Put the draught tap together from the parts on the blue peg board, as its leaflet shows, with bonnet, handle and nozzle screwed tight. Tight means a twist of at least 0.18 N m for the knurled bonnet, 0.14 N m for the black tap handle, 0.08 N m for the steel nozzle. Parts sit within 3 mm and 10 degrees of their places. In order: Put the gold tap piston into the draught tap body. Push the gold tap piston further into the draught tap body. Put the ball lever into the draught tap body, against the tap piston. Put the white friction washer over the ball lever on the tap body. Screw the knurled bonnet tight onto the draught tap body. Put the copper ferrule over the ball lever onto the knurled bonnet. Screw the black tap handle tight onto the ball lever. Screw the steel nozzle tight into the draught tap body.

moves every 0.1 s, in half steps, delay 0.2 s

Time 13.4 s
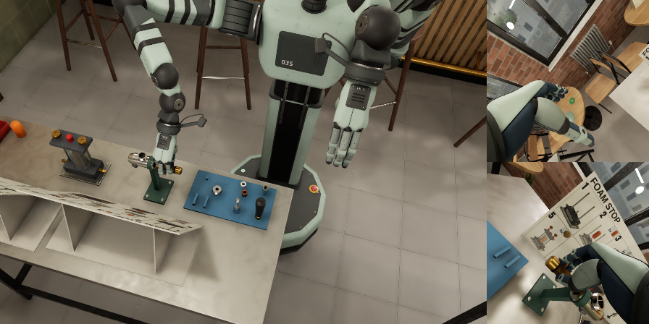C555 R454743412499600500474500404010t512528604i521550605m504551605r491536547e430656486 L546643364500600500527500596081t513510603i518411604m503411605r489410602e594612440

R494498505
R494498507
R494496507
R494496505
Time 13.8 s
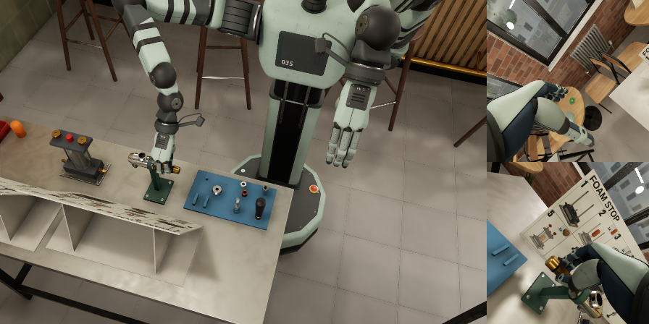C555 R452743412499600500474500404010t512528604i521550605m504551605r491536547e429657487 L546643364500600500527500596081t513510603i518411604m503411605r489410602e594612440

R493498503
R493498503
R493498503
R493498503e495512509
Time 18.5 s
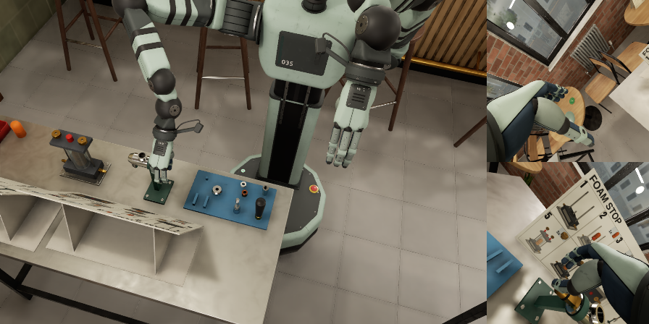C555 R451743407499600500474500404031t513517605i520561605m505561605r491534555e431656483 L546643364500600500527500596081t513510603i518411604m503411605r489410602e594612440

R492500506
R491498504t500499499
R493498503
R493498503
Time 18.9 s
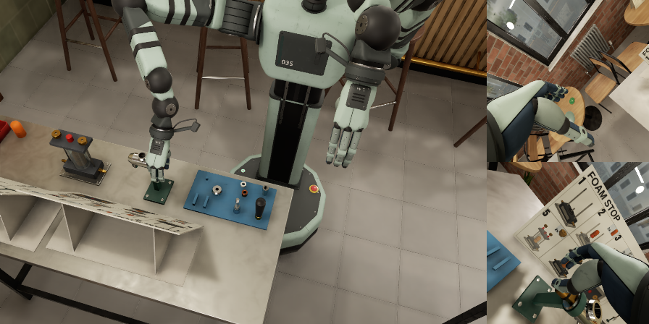C555 R449743408499600500474500404031t513518605i520561605m505561605r491534555e430657485 L546643364500600500527500596081t513510603i518411604m503411605r489410602e594612440

R494498505
R492496506
R492498506
R492500506t498500500
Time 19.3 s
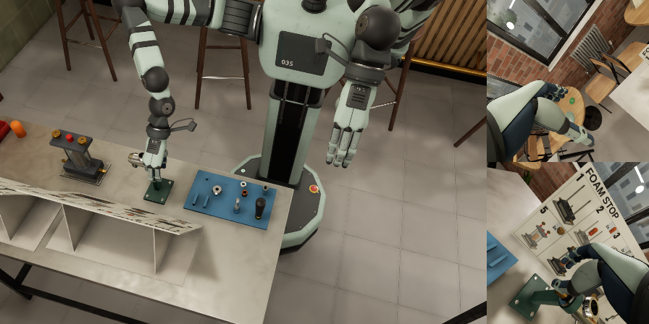C555 R447743408499600500474500404032t513517604i520561605m505561605r491534555e429658487 L546643364500600500527500596081t513510603i518411604m503411605r489410602e594612440

R494500505t496500500
R501498502500500500500t494500501
Rt493500501
Rt492500500
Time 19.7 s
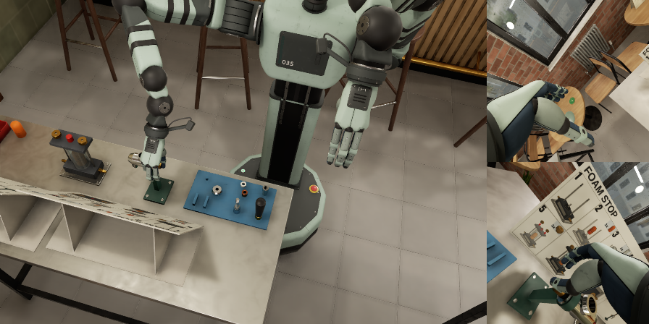C555 R446743409499600500474500404031t517517604i520561605m505561605r491534555e429658488 L546643363500600500526500596081t513510603i518411604m503411605r489410602e594612440

R500500504
Rt492500499
Rt492500499
Rt492501499i500499500
R509498500t496501500
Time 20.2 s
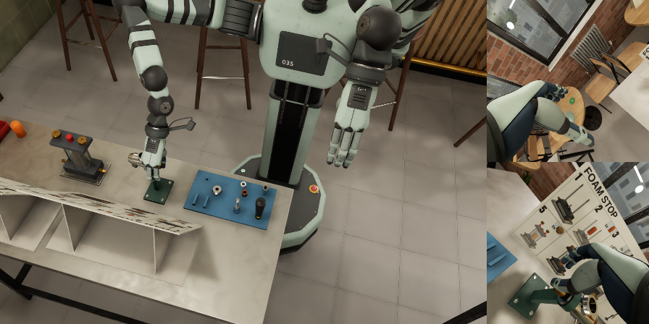C555 R446743409499600500473500404031t515518605i520561605m505561605r491534555e429658488 L546643363500600500527500596081t513510603i518411604m503411605r489410602e594612440

R526496495t498507498i499496499m500497499
R556490488t501515496i499493498m500493498r500500498
R586486481t503520494i499490498m499490497
R608490476t502514496r500500497
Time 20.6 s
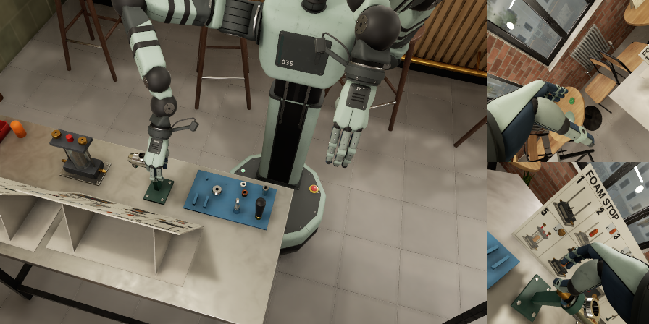C555 R449743408499600500473500404025t512522604i520558605m505560605r491534555e430657486 L545643364500600500527500596081t513510603i518411604m503411605r489410602e594612440

R616498475t499489503i501505501m500504502r500500502
R618508474i501508502e575482392
R618516476e584498393
R611522479
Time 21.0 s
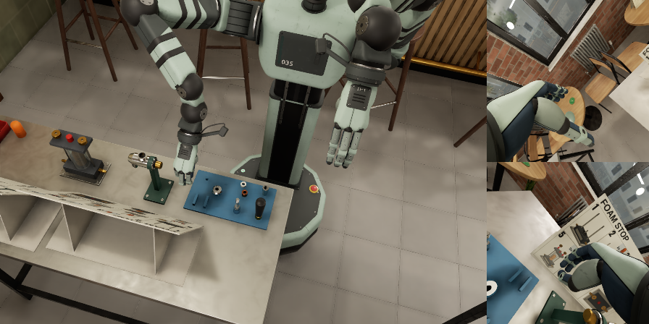C555 R472742402499600500474500404012t514530602i519554604m505555604r491533554e440649467 L546643363500600500526500596081t513510603i518411604m503411605r489410602e594612440

R603524480
R585530484
R562538492
R539536498
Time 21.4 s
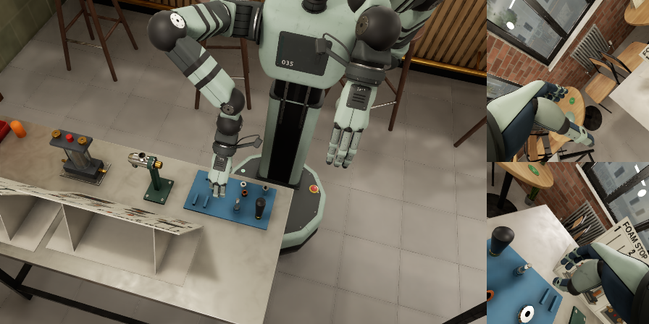C555 R495747397499600500474500404026t513520604i520559605m505559605r491534555e459649446 L546643363500600500527500596081t513510603i518411604m503411605r489410602e594612440

R522526499
R511512500
R505504502
R502500504502500499500
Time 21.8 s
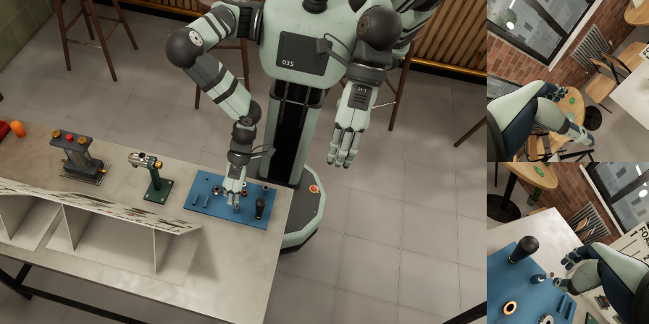C555 R502754396499600500473500404026t513520604i520559605m505559605r491534555e469654438 L546643363500600500527500596081t513510603i518411604m503411605r489410602e594612440

hold
hold
R501500502i500499500
R502510505497500499500
R506524508t501508499i500496499m500497499r500500499
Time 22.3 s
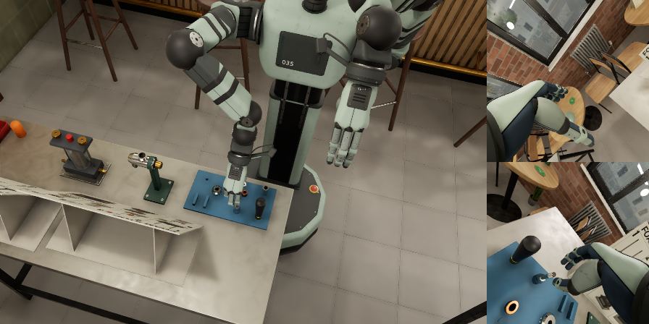C555 R503754396499600501473501404026t513520604i520559605m505559605r491534555e469655438 L546643364500600500527500596081t513510603i518411604m503411605r489410602e594612440

R506534508t500501500i500498500m500499500r501500500
R502536505t500503500i500498500m500499500r501500500
R502528504t501510498i499494499m500494499r500500499
R501516502t500499500i500499500m500499500r499500500
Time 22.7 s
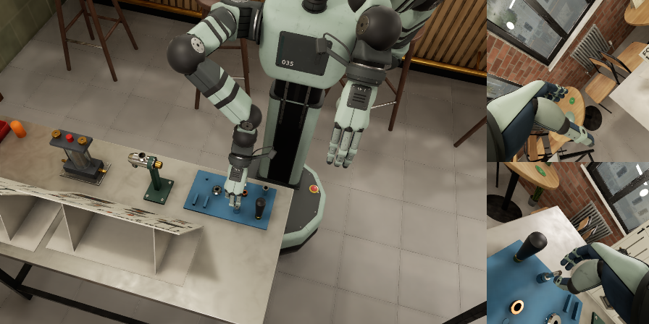C555 R503759397500600500473500404020t513524604i520556605m505557605r492534555e470658436 L546643364500600500527500596081t513510603i518411604m503411605r489410602e594612440

R501506502i500502501
Rt499494501i500504501r500500501
Ri500502500
hold
